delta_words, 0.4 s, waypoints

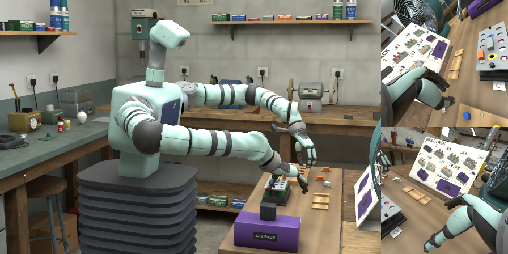R 282 444 1406, 7 86 50, 99 0 -14, 81, tips 13 -10 103, 18 89 104, 3 90 105. L 406 456 1719, 1 100 -2, -53 2 85, 22, tips 12 -22 104, 17 -57 105, 4 -57 106. Base. Camera 542, 0 18 98, 100 0 0

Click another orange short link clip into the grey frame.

R right 0 L right 45 down 13 away 44 tipaway 1 cw 26 open 2t500501500i500498500m500498500 B500500500
